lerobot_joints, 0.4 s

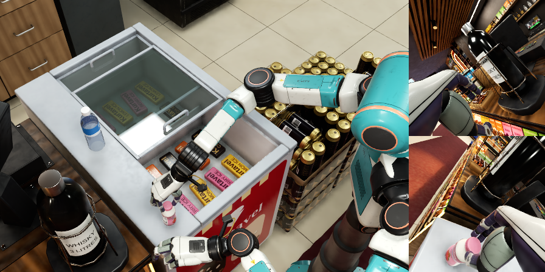R joints 73 25 -88 79 54 -50 37, 623 -15 405, 0 0 -100, 89 45 0, 26, tips 15 25 122, 21 66 123, 4 66 123, -12 59 120, -28 61 108. L joints 48 54 -60 119 -1 -65 75, 591 205 527, 57 4 -82, -82 -7 -58, 55, tips 16 -12 122, 24 -82 123, 6 -82 123, -9 -31 78, -18 -32 70. Torso joints 564. Camera 466 677 1683, 3 -61 -79, -100 -4 -1
{"right_j1.pos": 73.2, "right_j2.pos": 25.2, "right_j3.pos": -88.2, "right_j4.pos": 79.1, "right_j5.pos": 54.1, "right_j6.pos": -50.0, "right_j7.pos": 37.4, "right_grip.pos": 28, "right_thumb_x.pos": 15.3, "right_thumb_y.pos": 24.5, "right_thumb_z.pos": 121.7, "right_index_x.pos": 21.4, "right_index_y.pos": 65.7, "right_index_z.pos": 123.1, "right_middle_x.pos": 3.6, "right_middle_y.pos": 66.2, "right_middle_z.pos": 123.5, "right_ring_x.pos": -12.3, "right_ring_y.pos": 58.8, "right_ring_z.pos": 119.5, "right_little_x.pos": -28.0, "right_little_y.pos": 60.6, "right_little_z.pos": 107.8, "left_j1.pos": 47.9, "left_j2.pos": 53.6, "left_j3.pos": -60.3, "left_j4.pos": 118.6, "left_j5.pos": -1.5, "left_j6.pos": -65.3, "left_j7.pos": 75.2, "left_grip.pos": 59, "left_thumb_x.pos": 15.5, "left_thumb_y.pos": -12.5, "left_thumb_z.pos": 121.8, "left_index_x.pos": 24.3, "left_index_y.pos": -81.8, "left_index_z.pos": 122.7, "left_middle_x.pos": 5.9, "left_middle_y.pos": -82.3, "left_middle_z.pos": 122.8, "left_ring_x.pos": -8.6, "left_ring_y.pos": -31.1, "left_ring_z.pos": 78.2, "left_little_x.pos": -18.3, "left_little_y.pos": -32.4, "left_little_z.pos": 70.1, "t1.pos": 564.1}

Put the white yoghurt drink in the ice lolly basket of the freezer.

{"right_j1.pos": 74.8, "right_j2.pos": 26.1, "right_j3.pos": -87.1, "right_j4.pos": 81.5, "right_j5.pos": 54.4, "right_j6.pos": -53.2, "right_j7.pos": 39.2, "right_grip.pos": 13, "right_thumb_x.pos": 16.3, "right_thumb_y.pos": 40.2, "right_thumb_z.pos": 117.2, "right_index_x.pos": 20.2, "right_index_y.pos": 54.9, "right_index_z.pos": 120.2, "right_middle_x.pos": 4.7, "right_middle_y.pos": 58.1, "right_middle_z.pos": 120.7, "right_ring_x.pos": -12.3, "right_ring_y.pos": 58.7, "right_ring_z.pos": 119.5, "right_little_x.pos": -27.9, "right_little_y.pos": 60.5, "right_little_z.pos": 107.8, "left_j1.pos": 47.9, "left_j2.pos": 53.6, "left_j3.pos": -60.3, "left_j4.pos": 118.6, "left_j5.pos": -1.5, "left_j6.pos": -65.3, "left_j7.pos": 75.3, "left_grip.pos": 59, "left_thumb_x.pos": 15.5, "left_thumb_y.pos": -12.2, "left_thumb_z.pos": 121.8, "left_index_x.pos": 24.3, "left_index_y.pos": -81.1, "left_index_z.pos": 122.7, "left_middle_x.pos": 5.9, "left_middle_y.pos": -82.4, "left_middle_z.pos": 122.8, "left_ring_x.pos": -9.2, "left_ring_y.pos": -31.4, "left_ring_z.pos": 77.6, "left_little_x.pos": -18.0, "left_little_y.pos": -32.6, "left_little_z.pos": 70.8, "t1.pos": 564.2}
